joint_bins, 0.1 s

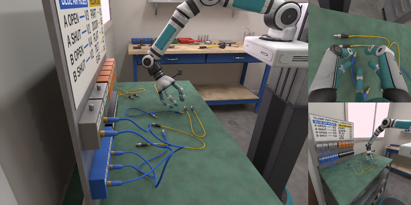R joints 1 69 76 21 74 -55, 525 79 67, -57 35 -74, 69 69 -20, 50, tips 0 -33 146, 32 -10 147, 19 26 147, -20 27 147, -32 -10 147. Torso joints 850. Base. Camera 638 1001 520, 1 -90 -45, -100 -1 1

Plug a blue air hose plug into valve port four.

127 127 129 126 126 127 82 128 128 128 128 128 128 128 128 128 128 128 128 128 128 128 128 128 128 128
